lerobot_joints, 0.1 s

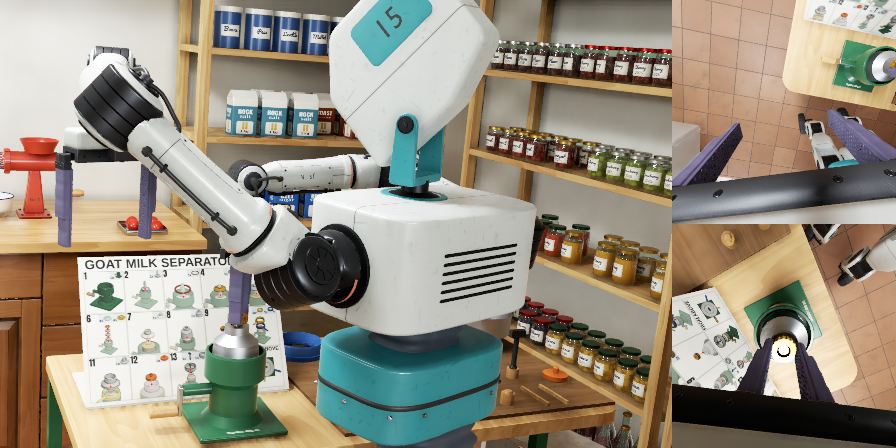R joints 102 10 -98 82 -77 86 -144, 466 4 1019, 0 0 -100, -59 81 0, 33. L joints -25 135 42 93 -49 94 -149, 425 310 1208, 0 0 -100, 0 -100 0, 128. Torso joints 407. Base. Camera -800 1010 1530, 70 -69 -20, -69 -72 8
{"right_j1.pos": 102.4, "right_j2.pos": 9.6, "right_j3.pos": -98.1, "right_j4.pos": 82.3, "right_j5.pos": -77.2, "right_j6.pos": 85.9, "right_j7.pos": -144.5, "right_grip.pos": 26, "left_j1.pos": -25.2, "left_j2.pos": 135.4, "left_j3.pos": 41.6, "left_j4.pos": 93.1, "left_j5.pos": -49.4, "left_j6.pos": 93.9, "left_j7.pos": -149.3, "left_grip.pos": 100, "t1.pos": 406.7, "forward.pos": 0.0, "left.pos": 0.0, "turn_left.pos": 0.0}

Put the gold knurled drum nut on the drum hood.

{"right_j1.pos": 102.5, "right_j2.pos": 9.4, "right_j3.pos": -98.9, "right_j4.pos": 82.1, "right_j5.pos": -76.9, "right_j6.pos": 85.2, "right_j7.pos": -133.2, "right_grip.pos": 0, "left_j1.pos": -25.3, "left_j2.pos": 135.5, "left_j3.pos": 41.6, "left_j4.pos": 92.9, "left_j5.pos": -49.4, "left_j6.pos": 93.9, "left_j7.pos": -149.4, "left_grip.pos": 100, "t1.pos": 406.2, "forward.pos": 0.1, "left.pos": 0.0, "turn_left.pos": 0.0}
